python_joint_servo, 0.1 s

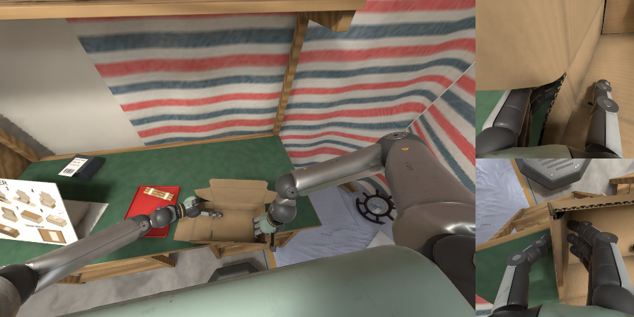R joints 73 45 -116 129 -59 -33 89, 300 -159 785, 3 10 -99, 22 97 11, 21, tips 0 -12 148, 23 27 149, 0 26 149, -23 32 148. L joints 31 47 -79 92 -4 17 107, 478 38 782, 33 -88 -34, -91 -21 -35, 63, tips 0 77 145, 23 12 131, 0 -5 146, -23 -3 145. Torso joints 768. Base. Head -10 50. Camera 128 -13 1491, 63 -11 -77, -17 -99 0
right.servo_j([1.281, 0.778, -2.024, 2.254, -1.032, -0.574, 1.557])
right.gripper.move(0.021)
right.move_thumb(0.000, -0.012, 0.148)
right.move_index(0.023, 0.027, 0.149)
right.move_middle(0.000, 0.026, 0.149)
right.move_ring(-0.023, 0.032, 0.148)
left.servo_j([0.540, 0.827, -1.387, 1.609, -0.070, 0.301, 1.861])
left.gripper.move(0.063)
left.move_thumb(0.000, 0.077, 0.145)
left.move_index(0.023, 0.012, 0.131)
left.move_middle(0.000, -0.005, 0.146)
left.move_ring(-0.023, -0.003, 0.145)
torso.move(0.768)
base.move(0.000, 0.000, 0.000)
head.move(-0.173, 0.873)

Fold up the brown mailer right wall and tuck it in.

right.servo_j([1.280, 0.776, -2.024, 2.250, -1.030, -0.572, 1.555])
right.gripper.move(0.005)
right.move_thumb(0.000, -0.004, 0.144)
right.move_index(0.023, 0.018, 0.151)
right.move_middle(0.000, 0.023, 0.149)
right.move_ring(-0.023, 0.021, 0.149)
left.servo_j([0.526, 0.821, -1.396, 1.599, -0.042, 0.288, 1.814])
left.move_index(0.023, 0.016, 0.128)
left.move_middle(0.000, -0.004, 0.146)
